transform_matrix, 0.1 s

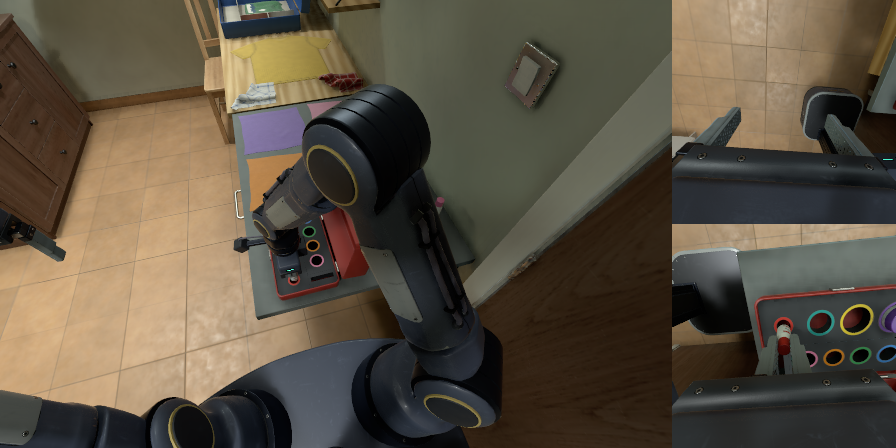R 382 5 873, 0 0 -100, 100 1 0, 15. L 419 460 1073, 0 0 -100, 0 -100 0, 110. Base. Head -15 55. Camera 42 -17 1533, 55 -15 -82, -26 -97 0
right matrix: -0.008 1.000 0.003 0.382 1.000 0.008 0.000 0.005 0.000 0.003 -1.000 0.873; gripper: 0.015
left matrix: 1.000 0.000 -0.002 0.419 0.000 -1.000 -0.002 0.460 -0.002 0.002 -1.000 1.073; gripper: 0.110
base: 0.000 0.000 0.000
head: -0.264 0.961

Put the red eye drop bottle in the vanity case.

right matrix: -0.009 1.000 0.002 0.382 1.000 0.009 0.001 0.007 0.001 0.002 -1.000 0.868; gripper: 0.000
left matrix: 1.000 0.000 -0.001 0.419 0.000 -1.000 -0.001 0.460 -0.001 0.001 -1.000 1.073
